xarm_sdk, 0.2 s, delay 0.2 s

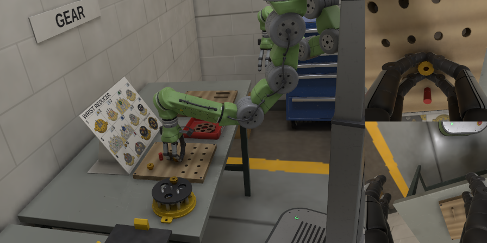R 377 -372 144, 0 0 -100, 0 100 0, 126, tips 18 -74 147, 18 74 147, -18 74 147, -18 -74 147. L 447 413 17, 0 0 -100, -15 99 0, 0, tips 19 5 146, 18 -6 146, -18 -6 145, -18 7 145. Base. Camera -330 1333 761, 55 -71 -44, -82 -56 -14
right.set_servo_cartesian([376.7, -371.8, 144.1, 180.0, -0.1, 180.0])
right.set_gripper_position(850)
right.move_thumb(18.4, -73.8, 146.7)
right.move_index(18.4, 73.7, 146.7)
right.move_middle(-18.4, 73.7, 146.7)
right.move_ring(-18.4, -73.7, 146.7)
left.set_servo_cartesian([447.4, 413.4, 17.3, -179.8, -0.3, -171.3])
left.set_gripper_position(0)
left.move_thumb(18.9, 5.3, 146.0)
left.move_index(18.4, -6.4, 146.3)
left.move_middle(-18.4, -6.4, 145.3)
left.move_ring(-18.4, 6.6, 145.5)
base.move(0.0, 0.0, 0.0)

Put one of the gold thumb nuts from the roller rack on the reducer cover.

right.set_servo_cartesian([376.6, -371.9, 144.1, 180.0, 0.0, 180.0])
left.set_servo_cartesian([447.7, 412.9, 28.7, -179.8, -0.2, -171.3])
left.move_thumb(18.8, -2.4, 143.1)
left.move_index(18.4, 4.7, 141.3)
left.move_middle(-18.4, 2.3, 141.4)
left.move_ring(-18.4, -2.3, 141.5)
base.move(0.0, 0.1, 0.0)
